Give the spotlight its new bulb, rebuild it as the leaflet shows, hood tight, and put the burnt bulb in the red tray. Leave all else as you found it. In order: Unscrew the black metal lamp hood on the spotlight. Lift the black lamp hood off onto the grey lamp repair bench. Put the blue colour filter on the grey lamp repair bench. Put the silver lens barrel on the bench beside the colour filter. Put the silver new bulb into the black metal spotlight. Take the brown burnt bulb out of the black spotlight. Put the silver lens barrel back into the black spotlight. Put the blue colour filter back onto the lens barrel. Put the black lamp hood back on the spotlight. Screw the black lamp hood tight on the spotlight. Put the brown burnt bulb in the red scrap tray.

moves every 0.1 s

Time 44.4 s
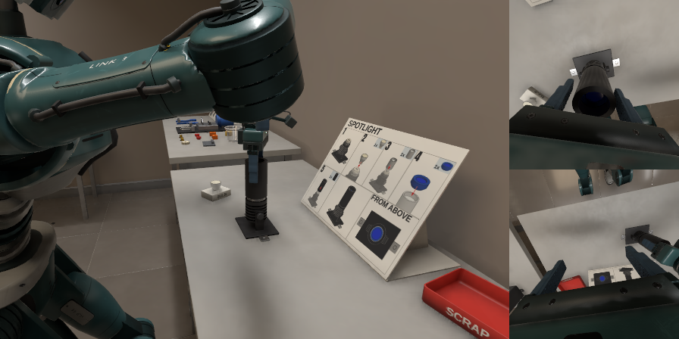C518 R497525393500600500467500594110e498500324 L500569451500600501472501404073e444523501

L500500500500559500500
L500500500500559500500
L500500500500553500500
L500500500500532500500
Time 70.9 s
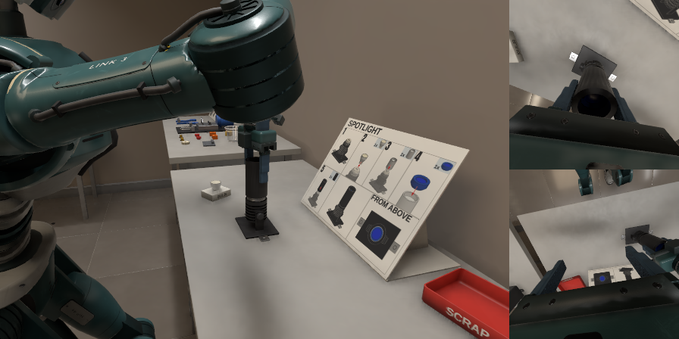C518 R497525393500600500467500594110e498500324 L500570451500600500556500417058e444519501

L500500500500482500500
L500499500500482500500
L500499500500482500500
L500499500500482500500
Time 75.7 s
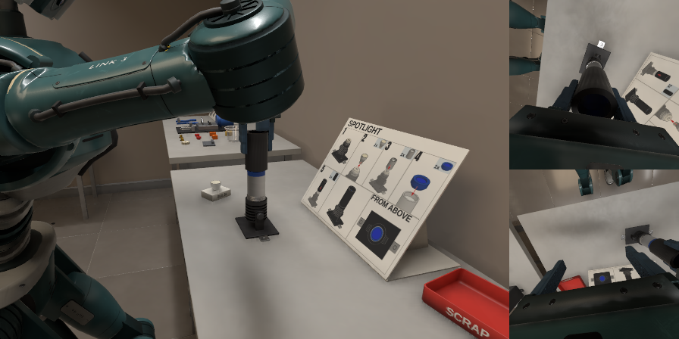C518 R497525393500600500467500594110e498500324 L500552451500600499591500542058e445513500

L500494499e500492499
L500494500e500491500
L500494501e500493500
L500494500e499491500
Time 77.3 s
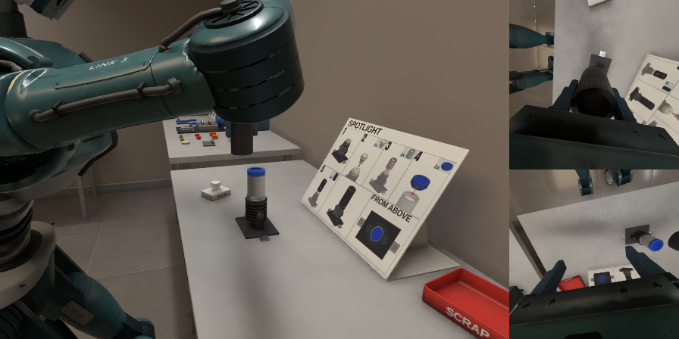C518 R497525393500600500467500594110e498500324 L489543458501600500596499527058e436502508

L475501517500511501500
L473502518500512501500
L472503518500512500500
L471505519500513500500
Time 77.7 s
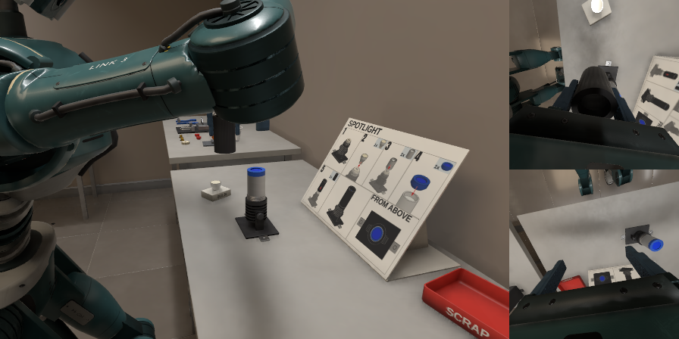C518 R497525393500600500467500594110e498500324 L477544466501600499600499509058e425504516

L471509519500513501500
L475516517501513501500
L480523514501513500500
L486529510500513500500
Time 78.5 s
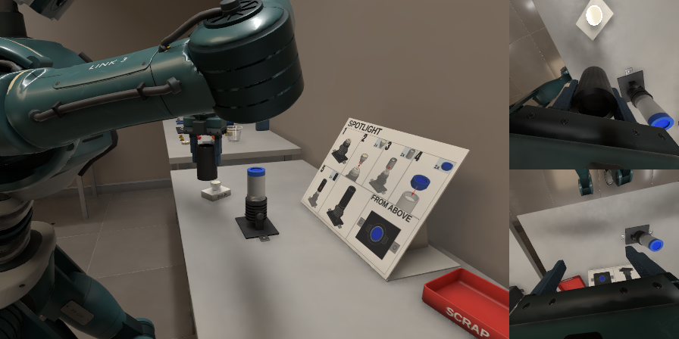C518 R497525393500600500467500594110e498500324 L465568474500600500595500470058e409516524

L501533500500511500500
L501531500500511500500
L501528499500510500500
L500526499500506499500
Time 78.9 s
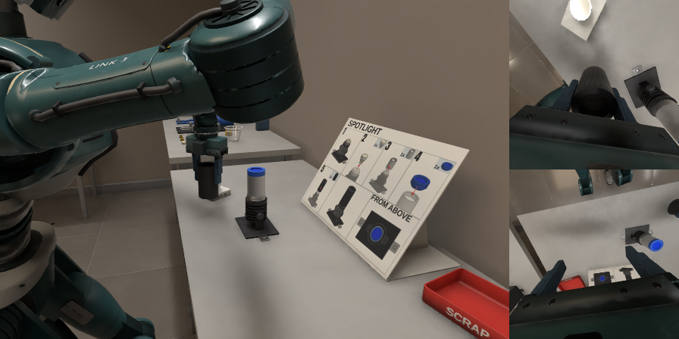C518 R497525393500600500467500594110e498500324 L465581473499600500589501455058e410521524

L500524500500503499500
L500521500
L500517500
L500509500
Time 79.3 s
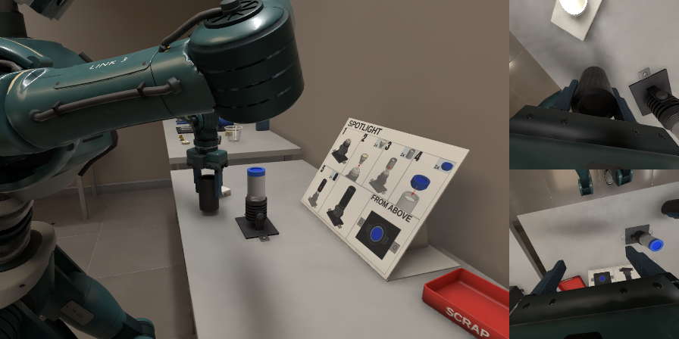C518 R497525393500600500467500594110e498500324 L465590474500600500589500454058e410525524

hold
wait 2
L500501500
L500502501
L500503501
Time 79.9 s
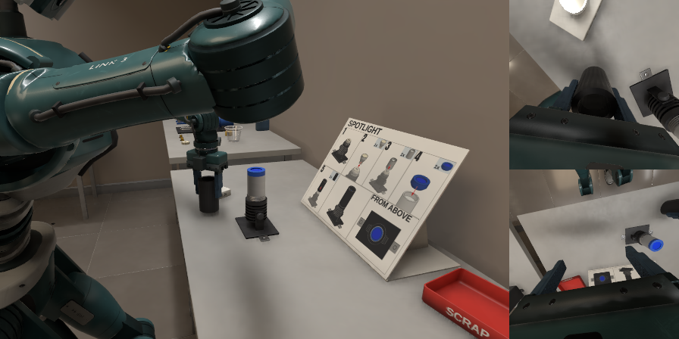C518 R497525393500600500467500594110e498500324 L465591473500600500589500454058e410526524

L500503501
L500504500
L500504500
L500505500
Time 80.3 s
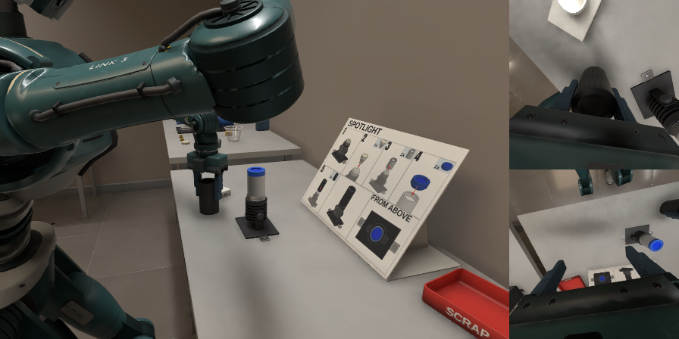C518 R497525393500600500467500594110e498500324 L465592474500600500589500454058e410527523

L500505500
L500504500
L500500500
hold
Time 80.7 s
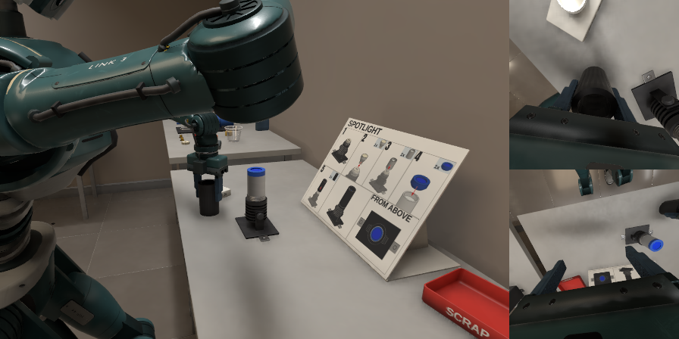C518 R497525393500600500467500594110e498500324 L465593474500600500589500454058e410527523

hold
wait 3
L500500500500500500514
L500500500500500500512
hold
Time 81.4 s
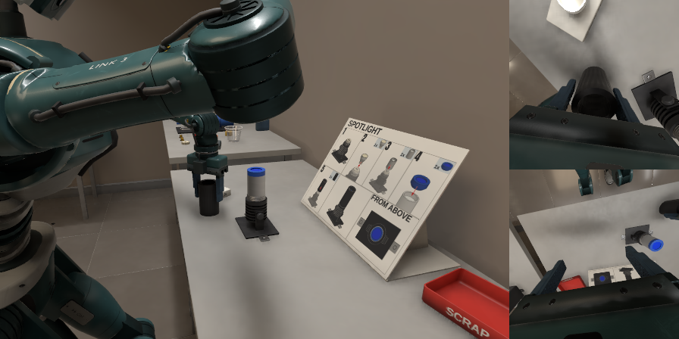C518 R497525393500600500467500594110e498500324 L465593474500600500589500454070e410527523

hold
hold
hold
L500491500
L500482500
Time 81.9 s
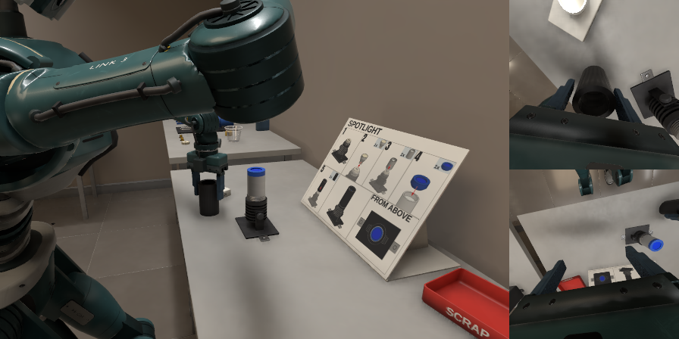C518 R497525393500600500467500594110e498500324 L465591474500600500589500454070e410526523

L500477501
L500474501
L500470500500504500500
L501468499500509500500
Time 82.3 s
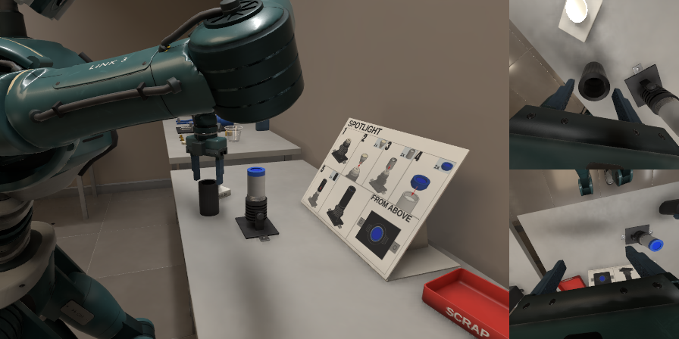C518 R497525393500600500467500594110e498500324 L465579474500600500587500450070e409522524

L502467498500512501500
L505466497500514501500
L512467493500515500500
L518471488500515500500
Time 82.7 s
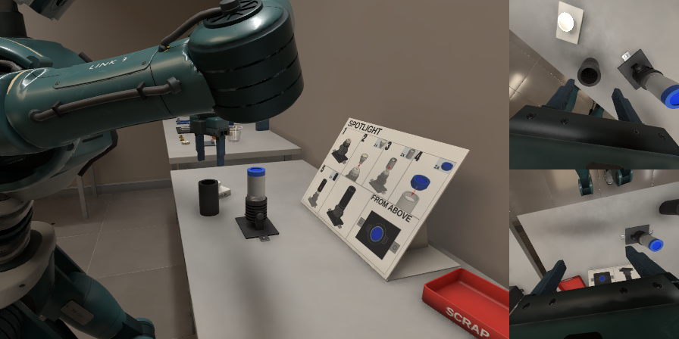C518 R497525393500600500467500594110e498500324 L469564472500600500574500433070e413517523

L525478484500515500500e530488488
L529485481500515500500
L531492479500515500500
L532497478500515500500
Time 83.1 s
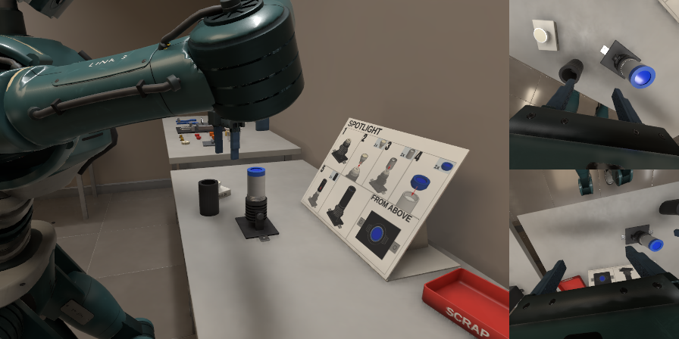C518 R497525393500600500467500594110e498499324 L481558463499600500557500418070e427513516

L531499478500515499500
L530499479500514499500
L529499480500513500500
L527500482500513500500
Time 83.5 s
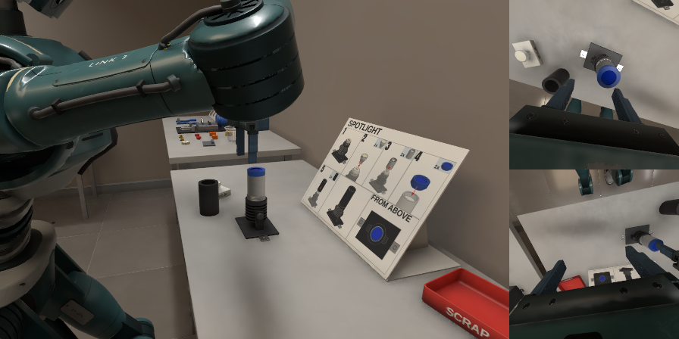C518 R497525393500600500467500594110e498499324 L495558454499600500538501407070e439513506

L521508486500512499500
L515516491500510499500
L507520496500506499500
L502518498
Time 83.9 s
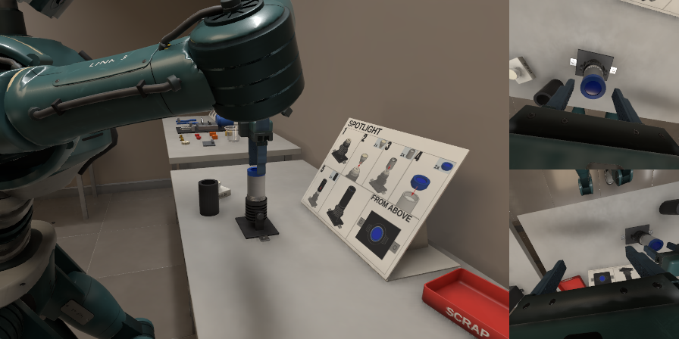C518 R497525393500600500467500594110e498499324 L500564451500600500526500403070e445515501

L500511500
L500504500500500500500
hold
hold
L499500501500500500496
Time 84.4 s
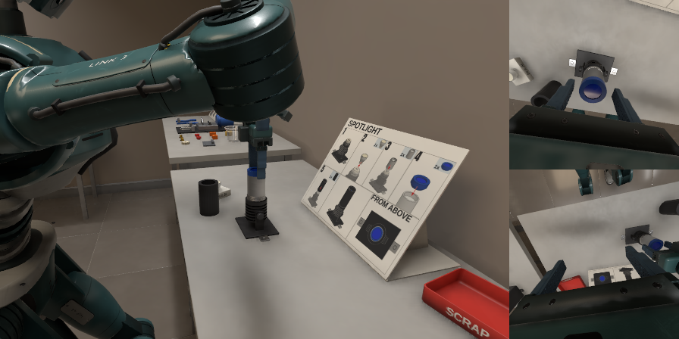C518 R497525393500600500467500594110e498499324 L500566451500600500526500403070e445517501

L498500501
L498500501
L499500501500500500496
L500500500
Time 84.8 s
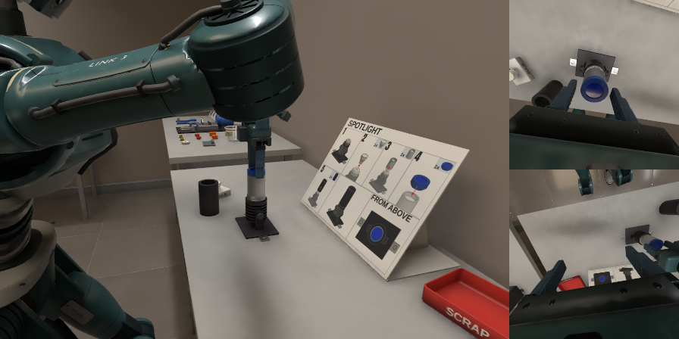C518 R497525393500600500467500594110e498499324 L499566451500600500526500403062e444517501

L500500500500500500496
hold
L500500500500500500496
hold
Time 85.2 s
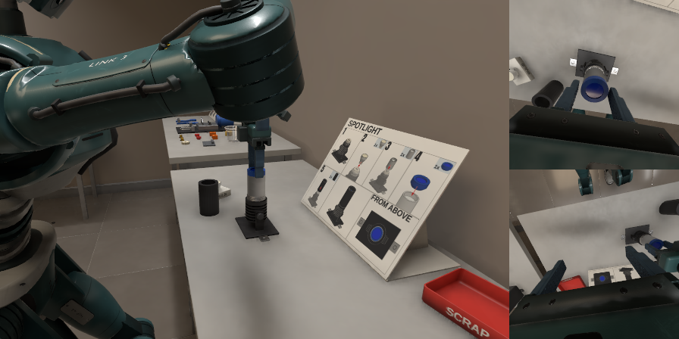C518 R497525393500600500467500594110e498499324 L499566451500600500526500403054e444517501

L500500500500500500496
hold
L500500500500500500496
hold
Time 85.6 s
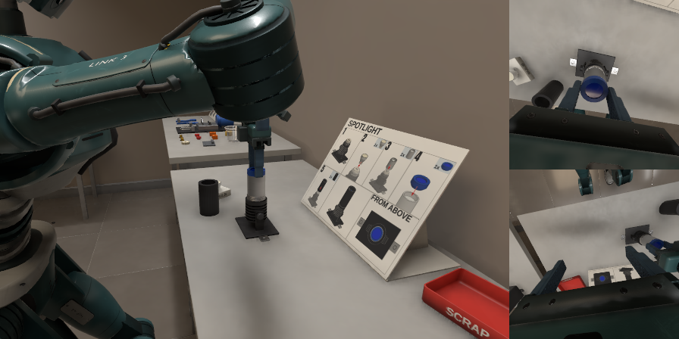C518 R497525393500600500467500594110e498499324 L499566451500600500526500403047e444517501

L500500500500500500496
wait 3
L500499500
L500497500
L500495500
L500495500
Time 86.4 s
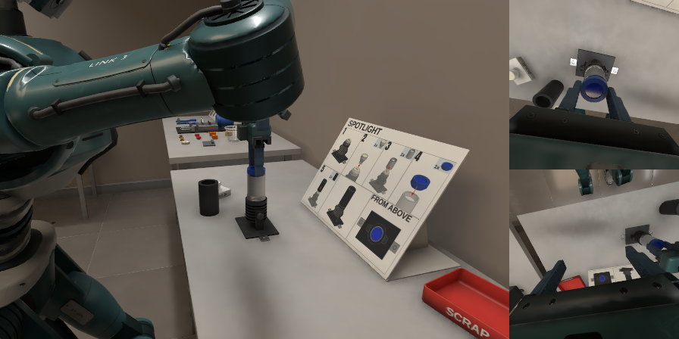C518 R497525393500600500467500594110e498499324 L499565451500600500526500403046e444516502

L500494500
L500494500
L500494499
L499495500
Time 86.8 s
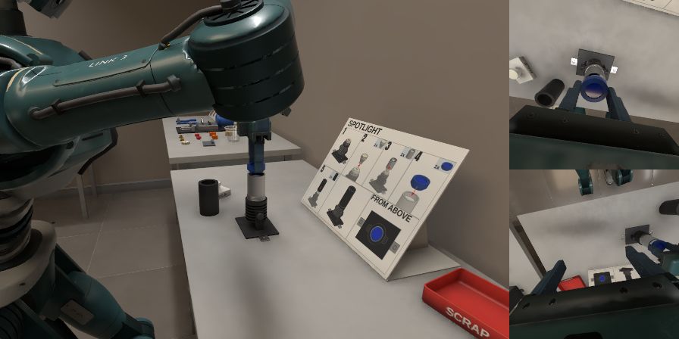C518 R497525393500600500467500594110e498499324 L499563451500600500526500403046e444515501

L499496500
hold
hold
hold
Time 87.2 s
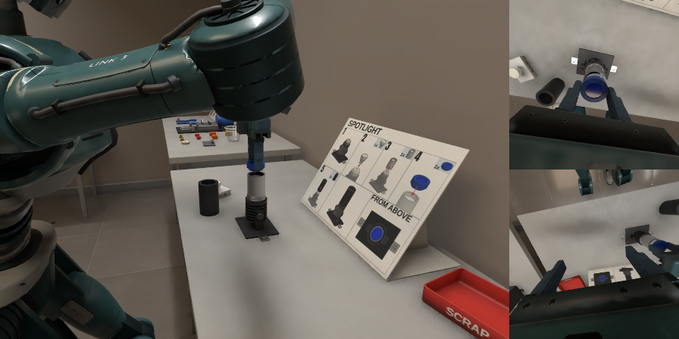C518 R497525393500600500467500594110e498499324 L499562451500600500526500403046e444515501

L501495506
L501490513
L502493521
L502498526
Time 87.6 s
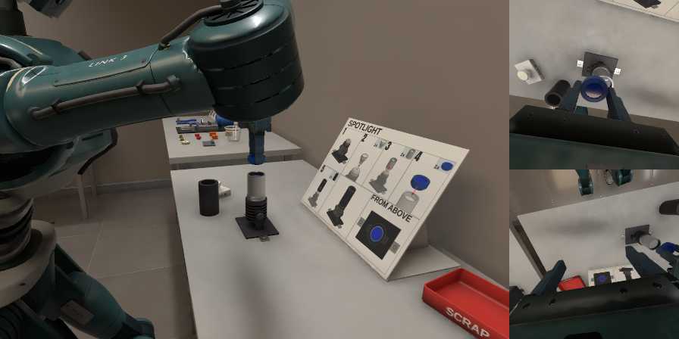C518 R497525393500600500467500594110e498499324 L500559458500600500526500403046e442513504

L501501530
L501501533
L502502535
L502503537
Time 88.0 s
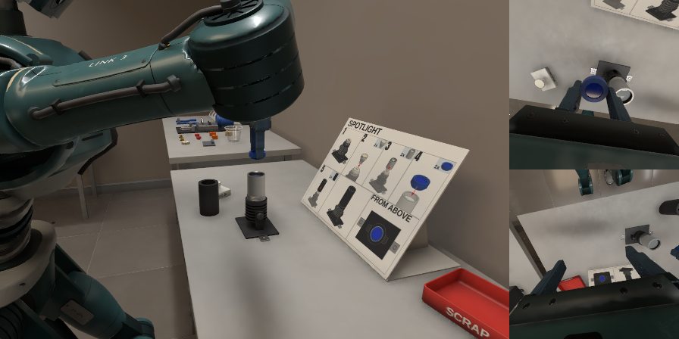C518 R497525393500600500467500594110e498499324 L500560472500600500526500403046e436514509

L502504538
L502506538
L502512537
L501519535
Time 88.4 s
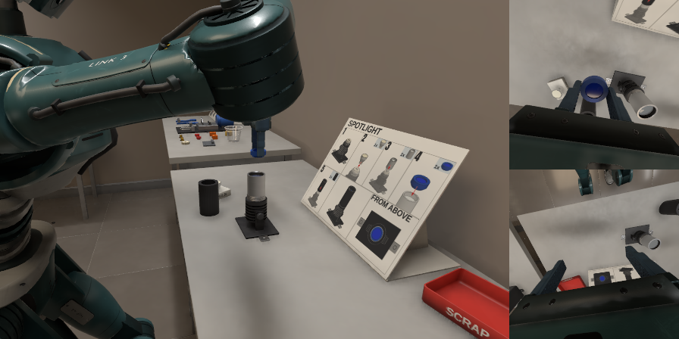C518 R497525393500600500467500594110e498499324 L501564489500600500526500403046e431515513

L500528527
L500533518
L500536509
L500536503
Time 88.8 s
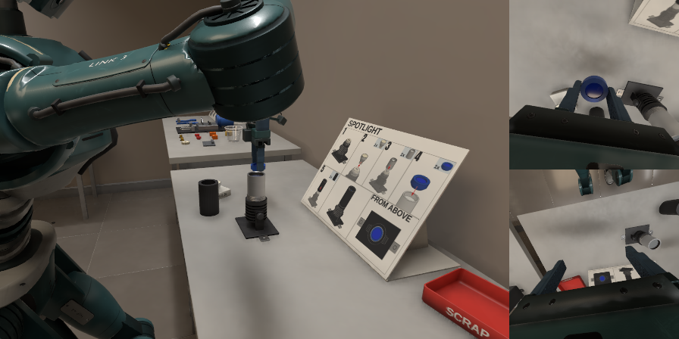C518 R497525393500600500467500594110e498499324 L501579496500600500526500403046e428521515

L500535500
L500533500
L500531500
L500528500
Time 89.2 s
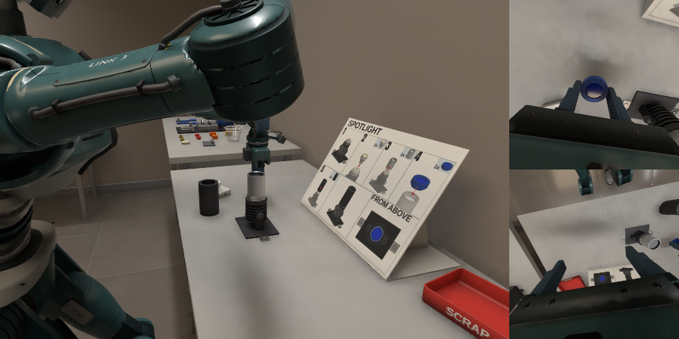C518 R497525393500600500467500594110e498499324 L501593496500600500526500403046e429527514

L500524500
L500519500
L500511500
hold
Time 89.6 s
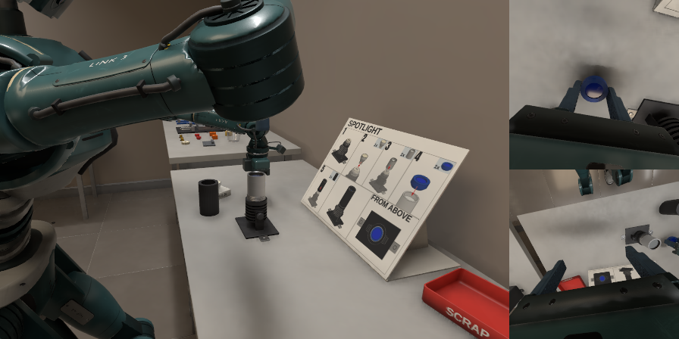C518 R497525393500600500467500594110e498499324 L501600496500600500526500403046e429531512

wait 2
L500500500
L500501500
L500502500
L500504500
L500504500
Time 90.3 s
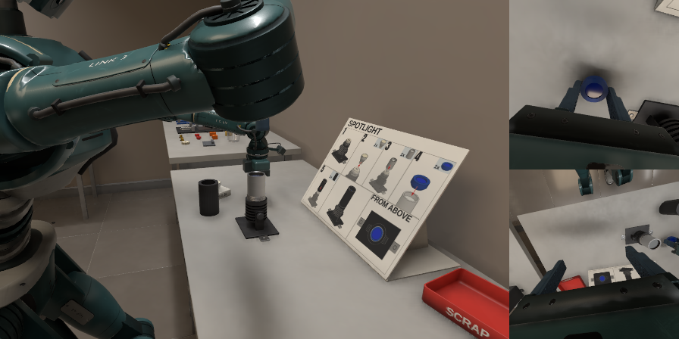C518 R497525393500600500467500594110e498499324 L501601496500600500526500403046e429531512

L500504500
L500504500
L500505499
L500504499
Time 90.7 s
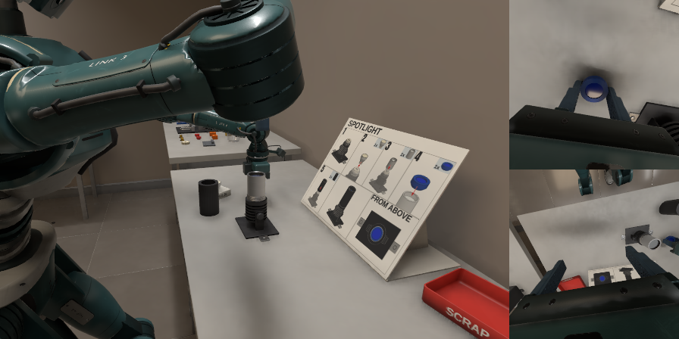C518 R497525393500600500467500594110e498499324 L501603496500600501526501403046e429532512

L500500500
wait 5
L500500500500500500516
hold
hold
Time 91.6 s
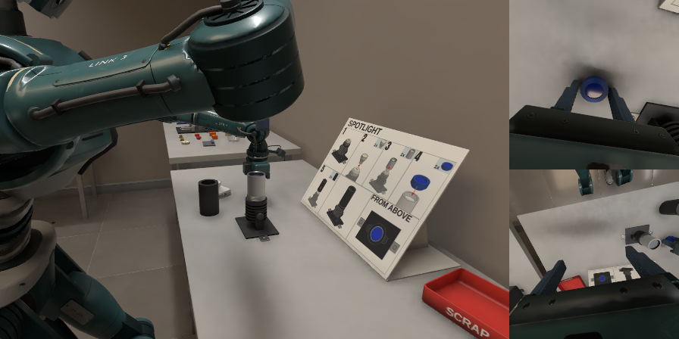C518 R497525393500600500467500594110e498499324 L501603496500600500526500403059e429532512

hold
hold
hold
L500492500
L501483500
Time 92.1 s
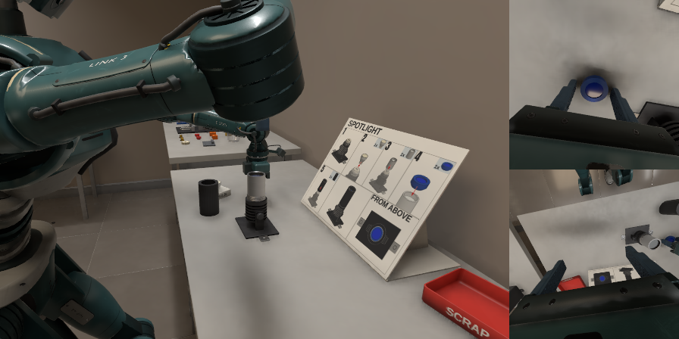C518 R497525393500600500467500594110e498499324 L501602496500600500526500403062e429532512

L500477500
L499476500
L500473500
L501470500
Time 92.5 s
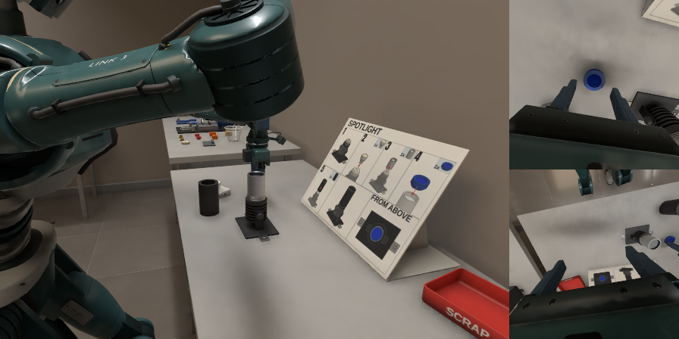C518 R497525393500600500467500594110e498499324 L501591496500600501526500403062e429527514

L501467500
L500466500
L499464497
L499464492
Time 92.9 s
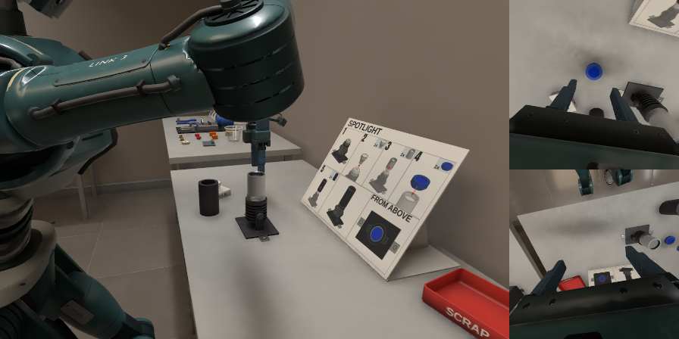C518 R497525393500600500467500594110e498499324 L501576495500600500526500403062e428521515

L499466483
L499470474
L498479467
L499487463
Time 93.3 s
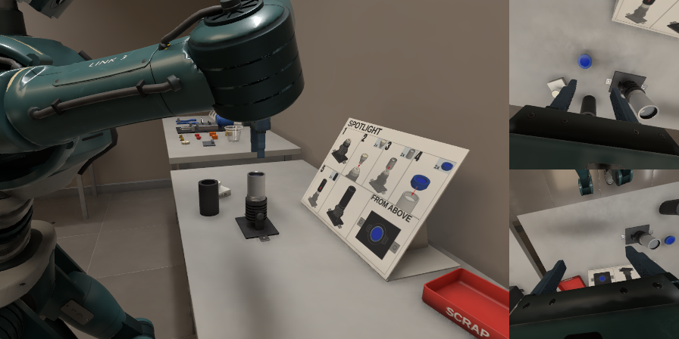C518 R497525393500600500467500594110e498499324 L500563485500600501526501403062e431516513

L500493461
L500496461
L500498462
L500499462
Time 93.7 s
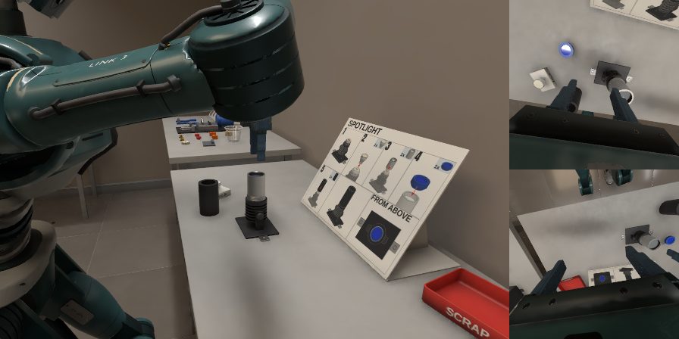C518 R497525393500600500467500594110e498499324 L501561468500600501526501403062e438516508

L499500463
L498502466
L498510473
L499519482
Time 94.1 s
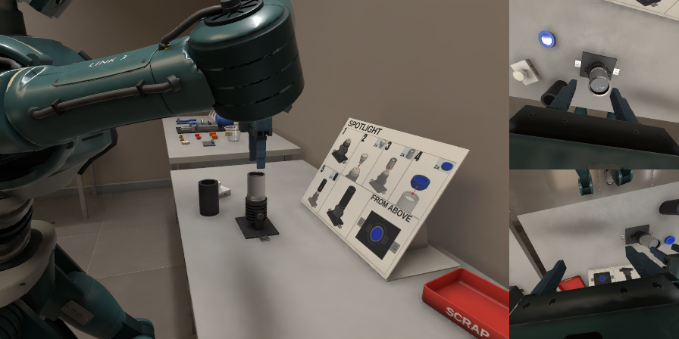C518 R497525393500600500467500594110e498499324 L500562453500600501526501403062e444517502

L500524491
L501525497
L501523500
L500519500
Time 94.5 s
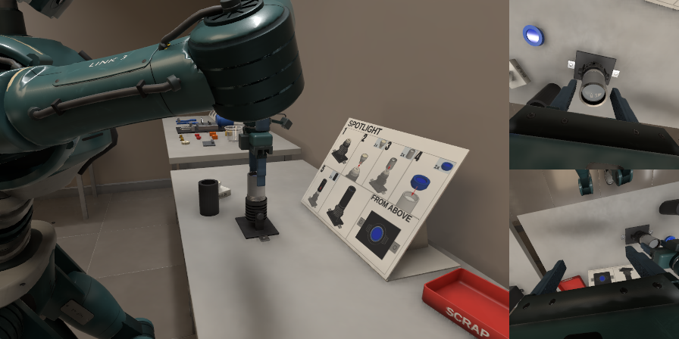C518 R497525393500600500467500594110e498499324 L500573451500600500526501403062e444522501

L500511500
hold
hold
hold
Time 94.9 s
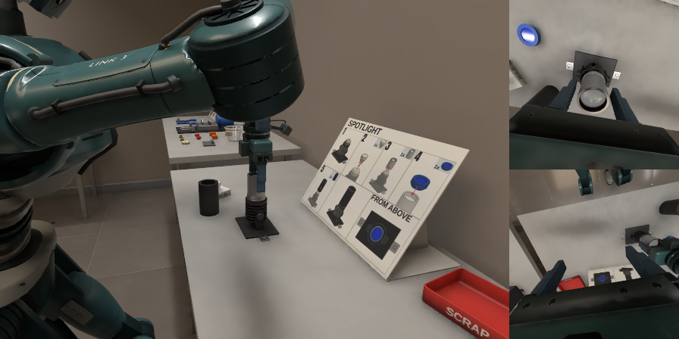C518 R497525393500600500467500594110e498499324 L500576451500600500526500403062e444523501

L498500500500500500494
L497500500
L498500500500500500494
hold
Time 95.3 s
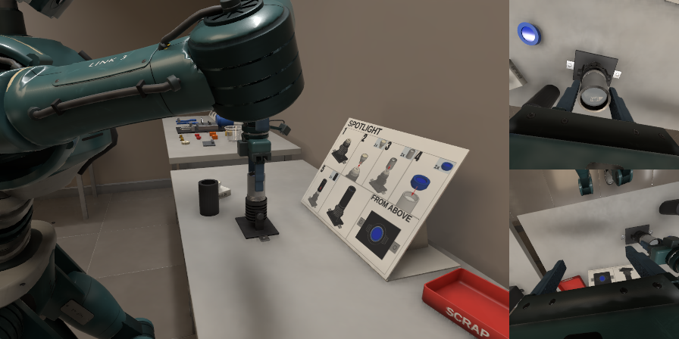C518 R497525393500600500467500594110e498499324 L499576451500600500526500403051e444523501

L500500500500500500494
hold
L500500500500500500494
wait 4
L500499500
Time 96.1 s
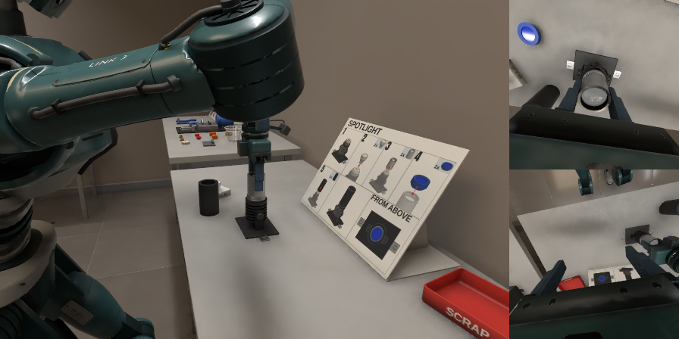C518 R497525393500600500467500594110e498499324 L499576451500600500526500403047e444523501

L499496500
L499494500
L500494500
L500494500
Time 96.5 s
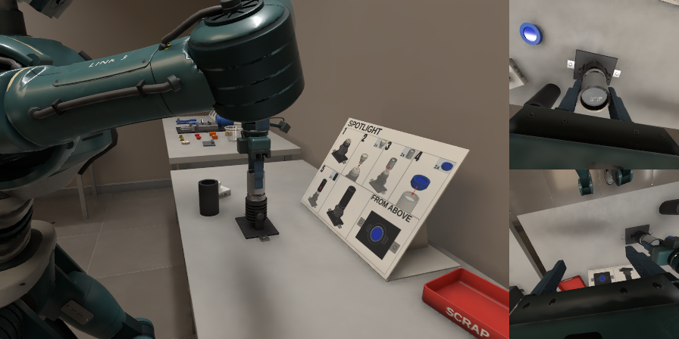C518 R497525393500600500467500594110e498499324 L499574451500600500526500403047e444522501

L500494500
L500494500
L500494501
L500494500
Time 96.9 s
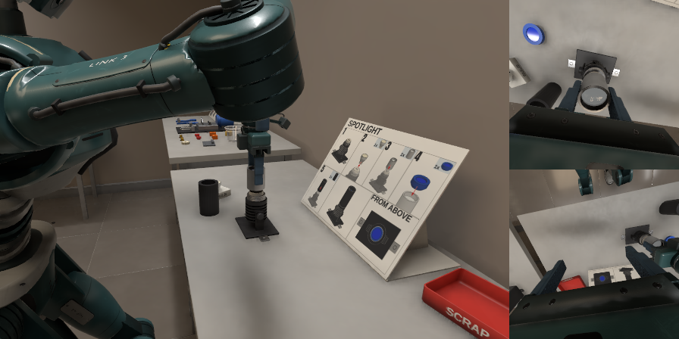C518 R497525393500600500467500594110e498499324 L499571451500600500526500403047e444521501

L500494500
L500494500
L500494500
L500494500
